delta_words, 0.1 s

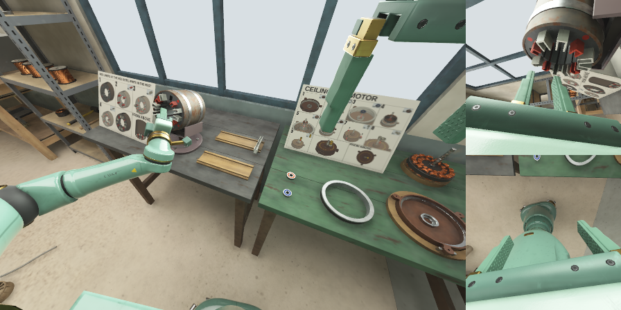R 167 92 141, 0 100 0, 99 0 -16, 110. L -261 299 510, -23 -10 97, -50 86 -3, 30. Base. Camera 529, 0 70 71, 100 0 0

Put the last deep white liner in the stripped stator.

R right 0 L right 19 down 14 near 9 tipnear 2 ccw 2 tipright 9
